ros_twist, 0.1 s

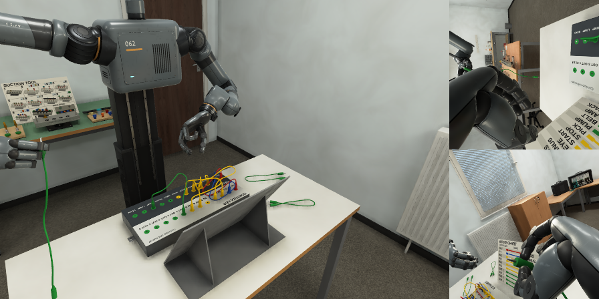R 386 -414 450, -22 86 -46, 93 33 18, 0, tips 18 34 107, 25 57 108, 6 45 65, -13 42 58. L 407 3 327, 67 -32 -67, 43 90 0, 25, tips 17 -26 124, 25 -68 125, 6 -67 124, -13 -41 67. Base. Camera 1104 -448 763, -68 57 -46, 63 77 2

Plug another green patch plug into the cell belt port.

right_twist: {linear: {x: 0.000, y: 0.000, z: 0.000}, angular: {x: 0.00, y: 0.00, z: 0.00}}
right_gripper: {position: 0.000}
right_thumb: {thumb_x: 0.000, thumb_y: 0.000, thumb_z: 0.000}
right_index: {index_x: 0.000, index_y: 0.000, index_z: 0.000}
right_middle: {middle_x: 0.000, middle_y: 0.000, middle_z: 0.000}
right_ring: {ring_x: 0.000, ring_y: 0.000, ring_z: 0.000}
left_twist: {linear: {x: 0.000, y: 0.000, z: 0.000}, angular: {x: 0.00, y: 0.00, z: 0.00}}
left_gripper: {position: 0.025}
left_thumb: {thumb_x: 0.000, thumb_y: 0.000, thumb_z: 0.000}
left_index: {index_x: 0.000, index_y: 0.000, index_z: 0.000}
left_middle: {middle_x: 0.000, middle_y: 0.000, middle_z: 0.000}
left_ring: {ring_x: 0.000, ring_y: 0.000, ring_z: 0.000}
cmd_vel: {linear: {x: 0.000, y: 0.000}, angular: {z: 0.00}}
